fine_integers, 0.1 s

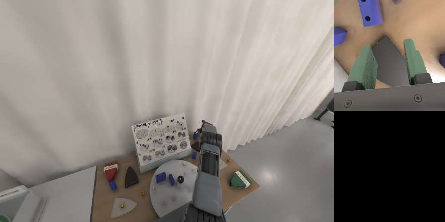R 583 -439 902, 38 -15 -91, -37 -93 0, 39. Base. Camera 22 132 1643, 78 -33 -54, -39 -92 0
58328,-43893,90220,29436,-5582,6294,3886,0,0,0

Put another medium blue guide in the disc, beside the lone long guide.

58385,-43915,90210,29433,-5584,6292,3886,1641,0,0
